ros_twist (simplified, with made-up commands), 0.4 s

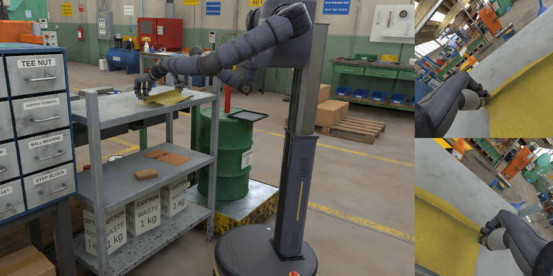R 437 -368 1043, -1 1 -100, 69 -72 -1, 0, tips 15 39 125, 21 51 126, 3 52 127, -13 47 122, -28 49 110. L 615 -188 1040, 17 -17 -97, -70 67 -24, 0, tips 15 -40 126, 22 -51 126, 4 -49 127, -12 -47 122, -27 -49 109. Camera 561 1457 1375, -15 -94 -31, -99 15 4

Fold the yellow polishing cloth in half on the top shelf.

right_twist: {linear: {x: 0.015, y: -0.016, z: -0.048}, angular: {x: 0.02, y: 0.04, z: 0.02}}
right_gripper: {position: 0.000}
right_thumb: {thumb_x: 0.000, thumb_y: 0.000, thumb_z: 0.000}
right_index: {index_x: 0.000, index_y: 0.000, index_z: 0.000}
right_middle: {middle_x: 0.000, middle_y: 0.000, middle_z: 0.000}
right_ring: {ring_x: 0.000, ring_y: 0.000, ring_z: 0.000}
right_little: {little_x: 0.000, little_y: 0.000, little_z: 0.000}
left_twist: {linear: {x: 0.013, y: -0.013, z: -0.029}, angular: {x: 0.00, y: 0.00, z: 0.00}}
left_gripper: {position: 0.000}
left_thumb: {thumb_x: 0.000, thumb_y: 0.000, thumb_z: 0.000}
left_index: {index_x: 0.000, index_y: 0.000, index_z: 0.000}
left_middle: {middle_x: 0.000, middle_y: 0.000, middle_z: 0.000}
left_ring: {ring_x: 0.000, ring_y: 0.000, ring_z: 0.000}
left_little: {little_x: 0.000, little_y: 0.000, little_z: 0.000}
